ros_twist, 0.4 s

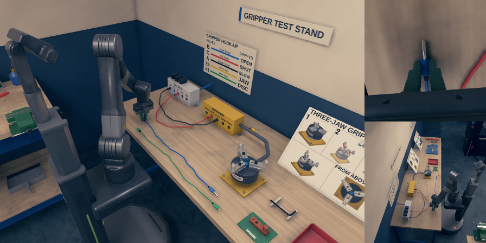R 341 258 874, 1 21 -98, 100 -4 0, 13. Base. Camera -210 -913 1764, 47 66 -59, 81 -59 -2

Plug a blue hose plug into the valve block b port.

twist: {linear: {x: 0.013, y: 0.015, z: 0.071}, angular: {x: -0.01, y: 0.00, z: -0.15}}
gripper: {position: 0.000}
cmd_vel: {linear: {x: 0.000, y: 0.000}, angular: {z: 0.000}}
